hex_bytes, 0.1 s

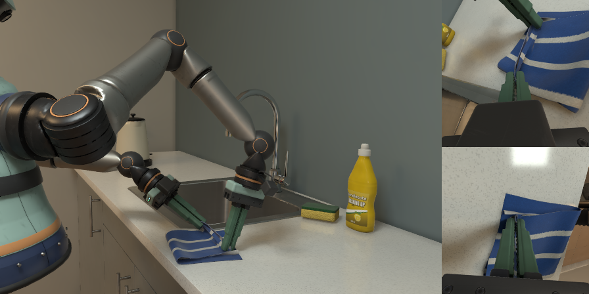R 23 333 854, -28 95 -11, -88 -30 -37, 3. L -46 316 957, 78 56 -26, -55 44 -71, 3. Camera 1260, 0 13 99, 100 -2 0

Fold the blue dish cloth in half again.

7FE8267BC7657F6802FFF8037DC7FE800800800F0E
